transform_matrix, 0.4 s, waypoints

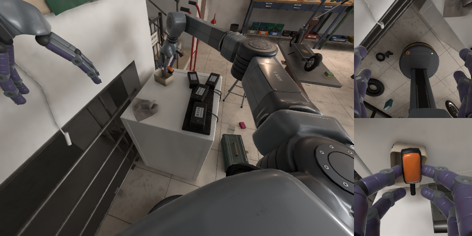R 854 -350 991, 29 12 -95, -52 85 -5, 27, tips 22 -24 176, 22 22 176, -22 23 176, -22 -23 176. L 525 104 1216, 0 0 -100, 0 -100 0, 151, tips 22 88 176, 22 -88 176, -22 -88 176, -22 88 176. Head -28 50. Camera 118 -36 1423, 56 -30 -77, -47 -88 0
right matrix: -0.805 -0.517 0.291 0.854 -0.504 0.855 0.123 -0.350 -0.312 -0.047 -0.949 0.991; gripper: 0.027; thumb: 0.022 -0.024 0.176; index: 0.022 0.022 0.176; middle: -0.022 0.023 0.176; ring: -0.022 -0.023 0.176
left matrix: 1.000 0.001 0.002 0.525 0.001 -1.000 0.000 0.104 0.002 0.000 -1.000 1.216; gripper: 0.151; thumb: 0.022 0.088 0.176; index: 0.022 -0.088 0.176; middle: -0.022 -0.088 0.176; ring: -0.022 0.088 0.176
head: -0.493 0.880

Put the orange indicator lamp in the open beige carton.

right matrix: -0.858 -0.381 0.344 0.900 -0.358 0.924 0.132 -0.340 -0.368 -0.010 -0.930 0.969; gripper: 0.012; thumb: 0.022 -0.010 0.171; index: 0.022 0.003 0.169; middle: -0.022 0.006 0.170; ring: -0.022 -0.005 0.169
left matrix: 1.000 0.001 0.001 0.525 0.001 -1.000 0.000 0.104 0.001 0.000 -1.000 1.216
